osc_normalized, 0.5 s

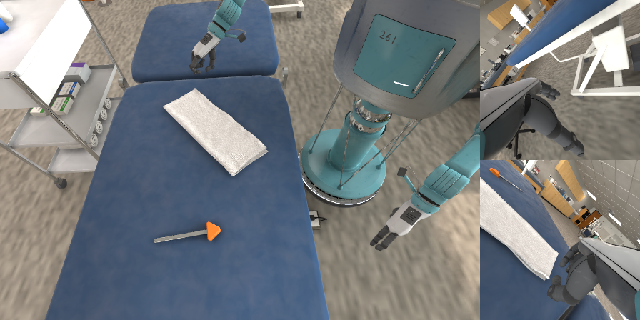R 430 -532 828, 24 -8 -97, 96 -10 24, 12, tips 17 28 107, 17 66 108, 6 44 74. L 429 260 645, -1 0 -100, -100 0 1, 96, tips 15 12 123, 21 -106 124, 4 -106 125. Camera 860 104 1402, -36 -39 -85, -68 73 -5

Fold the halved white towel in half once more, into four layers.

[0.057, 0.121, 0.024, -0.033, 0.041, 0.203, 0.48, -0.006, -0.056, 0.007, -0.008, 0.058, -0.001, 0.000, 0.000, 0.000, 0.000, 0.000, 0.000, 0.000, 0.000, 0.000, -1.00, 0.000, 0.000, 0.000, 0.000, 0.000, 0.000, 0.000, 0.000, 0.000]
